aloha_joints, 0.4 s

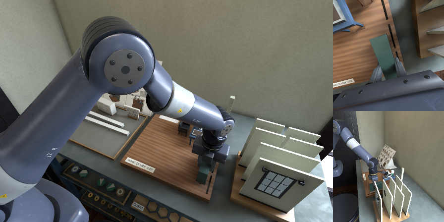R joints 44 59 70 0 52 -42, 448 -377 93, 0 0 -100, -4 -100 0, 34. Torso joints 537. Base. Camera 56 -373 660, 71 28 -65, 37 -93 1
[0.772, 1.023, 1.215, 0.005, 0.905, -0.731, 0.31, 0.537, 0.000, 0.000, 0.000]

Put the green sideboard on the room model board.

[0.772, 1.030, 1.211, 0.006, 0.900, -0.731, 0.25, 0.537, 0.000, 0.000, 0.000]
